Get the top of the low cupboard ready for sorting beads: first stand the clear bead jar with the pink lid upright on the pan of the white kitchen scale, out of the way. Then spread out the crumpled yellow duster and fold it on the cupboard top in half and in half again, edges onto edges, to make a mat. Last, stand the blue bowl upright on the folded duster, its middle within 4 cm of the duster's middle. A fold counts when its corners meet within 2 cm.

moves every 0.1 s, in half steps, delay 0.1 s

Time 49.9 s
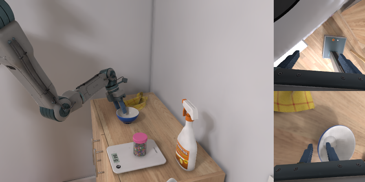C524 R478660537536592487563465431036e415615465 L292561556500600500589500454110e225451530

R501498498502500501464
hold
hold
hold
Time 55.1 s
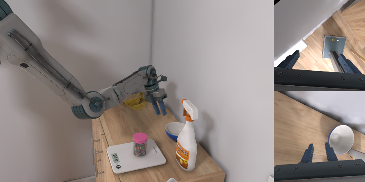C524 R526646513536593487564466431032e452602446 L292561556500600500589500454110e225451530

R430504617507490509500
R428512619515482518495
R428518619520478522500
R428520619523476525496
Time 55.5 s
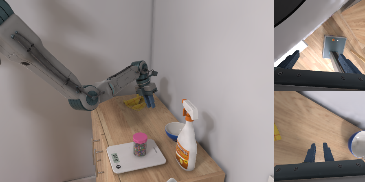C524 R515648533530595494570473434020e445602462 L292561556500600500589500454110e225451530

R428522617523476525500
R432522612523476525500
R441518594518480521500
R456512569514484515500
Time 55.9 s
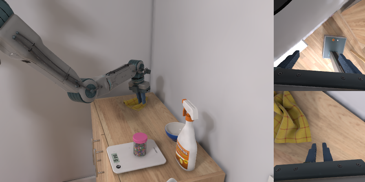C524 R503652553516598509581492442016e441599473 L292561556500600500589500454110e225451530

R473506539509492510500
R488500517504496506497
hold
hold
